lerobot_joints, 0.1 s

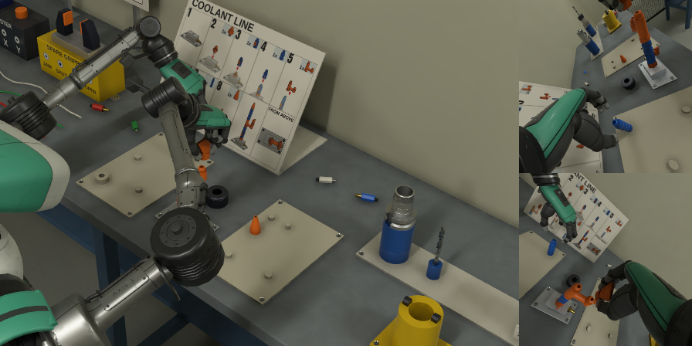R joints 123 4 -87 78 -104 75 -122, 555 147 221, 6 3 -100, 94 34 7, 17, tips 15 27 124, 24 59 125, 6 59 125, -10 43 56, -22 42 51. L joints 88 47 -41 50 90 -95 -59, 627 385 126, 0 0 -100, -50 87 0, 52, tips 15 -13 125, 24 -80 125, 6 -80 125, -10 -41 66, -21 -39 60. Torso joints 180. Camera -70 -1083 1249, 41 67 -62, 86 -50 3
{"right_j1.pos": 122.9, "right_j2.pos": 4.2, "right_j3.pos": -86.9, "right_j4.pos": 77.6, "right_j5.pos": -104.3, "right_j6.pos": 75.4, "right_j7.pos": -122.4, "right_grip.pos": 17, "right_thumb_x.pos": 14.8, "right_thumb_y.pos": 27.4, "right_thumb_z.pos": 124.0, "right_index_x.pos": 24.0, "right_index_y.pos": 59.1, "right_index_z.pos": 125.1, "right_middle_x.pos": 5.8, "right_middle_y.pos": 58.9, "right_middle_z.pos": 125.2, "right_ring_x.pos": -10.4, "right_ring_y.pos": 43.1, "right_ring_z.pos": 55.7, "right_little_x.pos": -21.9, "right_little_y.pos": 41.8, "right_little_z.pos": 50.7, "left_j1.pos": 88.5, "left_j2.pos": 46.6, "left_j3.pos": -41.3, "left_j4.pos": 50.2, "left_j5.pos": 89.8, "left_j6.pos": -94.8, "left_j7.pos": -59.1, "left_grip.pos": 54, "left_thumb_x.pos": 15.1, "left_thumb_y.pos": -13.4, "left_thumb_z.pos": 124.5, "left_index_x.pos": 24.0, "left_index_y.pos": -79.9, "left_index_z.pos": 125.0, "left_middle_x.pos": 6.3, "left_middle_y.pos": -80.4, "left_middle_z.pos": 125.2, "left_ring_x.pos": -9.8, "left_ring_y.pos": -40.6, "left_ring_z.pos": 66.4, "left_little_x.pos": -21.5, "left_little_y.pos": -38.7, "left_little_z.pos": 59.7, "t1.pos": 180.4}

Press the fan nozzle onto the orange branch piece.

{"right_j1.pos": 122.3, "right_j2.pos": 3.8, "right_j3.pos": -87.8, "right_j4.pos": 78.8, "right_j5.pos": -105.3, "right_j6.pos": 75.1, "right_j7.pos": -120.4, "right_grip.pos": 2, "right_thumb_x.pos": 15.8, "right_thumb_y.pos": 39.5, "right_thumb_z.pos": 121.1, "right_index_x.pos": 22.8, "right_index_y.pos": 53.1, "right_index_z.pos": 123.1, "right_middle_x.pos": 5.9, "right_middle_y.pos": 53.3, "right_middle_z.pos": 123.1, "right_ring_x.pos": -10.8, "right_ring_y.pos": 42.6, "right_ring_z.pos": 56.1, "right_little_x.pos": -21.3, "right_little_y.pos": 41.4, "right_little_z.pos": 51.2, "left_j1.pos": 88.5, "left_j2.pos": 46.6, "left_j3.pos": -41.3, "left_j4.pos": 50.3, "left_j5.pos": 89.8, "left_j6.pos": -94.8, "left_j7.pos": -59.1, "left_grip.pos": 54, "left_thumb_x.pos": 15.3, "left_thumb_y.pos": -14.2, "left_thumb_z.pos": 123.8, "left_index_x.pos": 24.0, "left_index_y.pos": -79.9, "left_index_z.pos": 125.0, "left_middle_x.pos": 6.3, "left_middle_y.pos": -80.1, "left_middle_z.pos": 125.2, "left_ring_x.pos": -9.9, "left_ring_y.pos": -40.7, "left_ring_z.pos": 66.5, "left_little_x.pos": -21.3, "left_little_y.pos": -38.7, "left_little_z.pos": 59.7, "t1.pos": 180.4}
